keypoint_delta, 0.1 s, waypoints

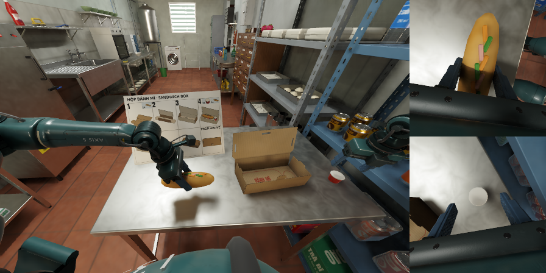R 523 382 331, 8 97 24, 95 0 -31, 78. L -57 397 283, 42 91 2, 6 -1 -100, 53. Base. Camera 1296, 0 60 80, 100 0 0

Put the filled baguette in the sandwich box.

R500500500499500500499500500 L580477508499500504502500494 B500500500
